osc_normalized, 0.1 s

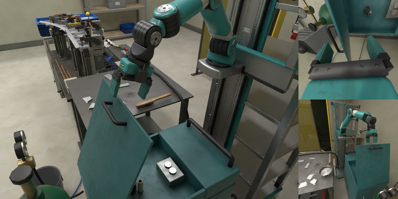R 822 88 492, 36 0 -93, -93 0 -36, 94. Camera 1040 620 851, -40 -73 -56, -88 48 1

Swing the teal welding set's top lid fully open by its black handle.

[-0.004, 0.002, -0.009, 0.000, 0.000, 0.000, -0.99]
